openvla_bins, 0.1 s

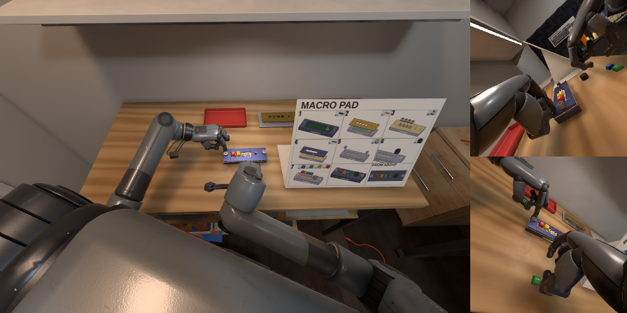R 30 90 608, 0 56 83, 23 -81 54, 15, tips 18 25 107, 26 68 109, 6 44 74, -13 40 67. L -41 -36 694, 53 42 74, -84 38 38, 0, tips 23 -44 81, 23 -47 124, 6 -44 75, -13 -41 67. Head 22 56. Camera 595, 0 -56 -83

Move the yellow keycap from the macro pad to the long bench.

127 121 132 128 129 129 39 128 128 128 128 128 128 128 128 128 128 128 128 128 128 128 128 128 128 0 128 128 128 128 128 128 128 128 128 128 128 128 128 128
